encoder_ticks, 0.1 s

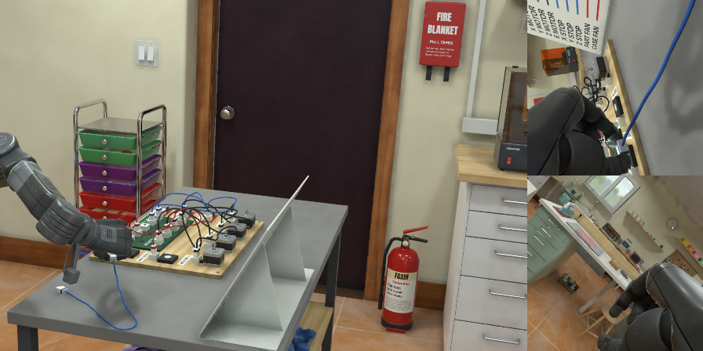R joints 143 69 -121 101 76 -37 25, 596 -355 1150, 55 0 -84, 81 25 53, 10, tips 15 29 124, 15 65 125, 6 43 74, -10 40 66, -21 39 59. L joints 99 0 -114 40 -124 104 -132, 632 223 925, -41 67 -61, -85 -52 0, 2, tips 15 -35 124, 15 -61 126, 7 -44 68, -10 -41 61, -21 -40 55. Torso joints 231. Base. Camera 1336 -1073 1498, -27 93 -25, 96 29 5
3673,2828,674,3193,2912,1630,2337,10,15,29,124,15,65,125,6,43,74,-10,40,66,-21,39,59,3172,2053,752,2500,634,3229,549,2,15,-35,124,15,-61,126,7,-44,68,-10,-41,61,-21,-40,55,231,0,0,2048

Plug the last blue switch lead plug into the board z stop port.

3674,2828,675,3194,2912,1629,2338,10,15,29,124,15,66,125,6,43,74,-10,40,66,-21,39,59,3208,2091,788,2555,616,3257,550,0,16,-41,123,16,-55,125,7,-44,68,-10,-41,61,-21,-40,55,231,0,0,2048
